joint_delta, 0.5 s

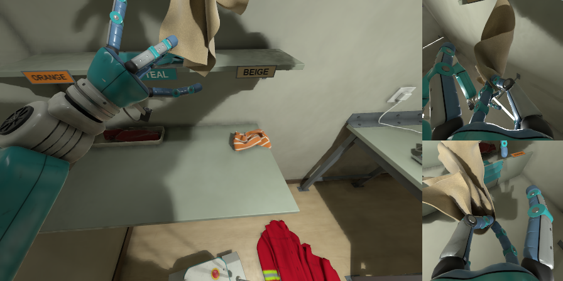R joints 67 40 -25 128 55 -98 46, 461 -101 1415, 69 42 -59, 50 31 81, 0, tips 0 -8 121, 75 0 122, 0 4 119, -75 0 122. L joints 6 -6 -16 100 100 -44 -149, 438 -23 1221, 42 -83 37, 86 22 -47, 0, tips 0 5 125, 80 0 119, 0 -5 127, -85 0 118. Torso joints 678. Base. Head -15 45. Camera 154 -21 1274, 68 -18 -71, -26 -97 0

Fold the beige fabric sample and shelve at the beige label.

R452511495530482518499500t500524481i500500500m500472474r499500500 L530608478635271552993500t500467472i496500502m500549455r503500502
